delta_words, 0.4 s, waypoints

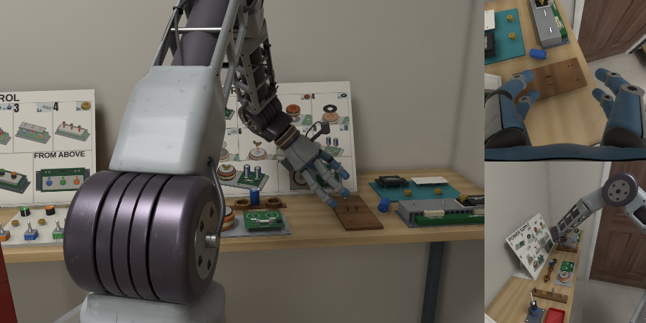R 211 397 975, 70 70 -16, -21 -1 -98, 94, tips 18 -56 147, 18 54 147, -18 55 147, -18 -54 147. Base. Camera 476, -1 32 95, 100 2 0

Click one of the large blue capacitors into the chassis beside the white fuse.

R right 97 up 7 away 31 cw 10 close 22t500511500i500488500m500487500r500512500 B500500500
